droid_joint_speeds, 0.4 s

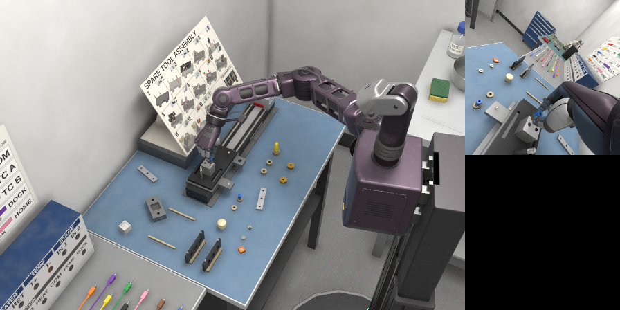R joints 69 51 -78 72 115 -59 -64, 546 -215 996, 1 6 -100, 32 95 6, 1, tips 13 29 105, 13 49 106, 5 37 56, -8 35 50, -18 34 45. Torso joints 774. Base. Camera 199 943 2391, 15 -64 -75, -98 -21 -2

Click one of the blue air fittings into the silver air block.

[-0.03, -0.09, 0.04, -0.21, 0.06, -0.11, -0.22, 1.00, 0.000, 0.000, 0.000, 0.000, 0.000, 0.000, 0.000, 0.000, 0.000, 0.000, 0.000, 0.000, 0.000, 0.000, 0.000, 0.000, 0.000, 0.000, 0.000]
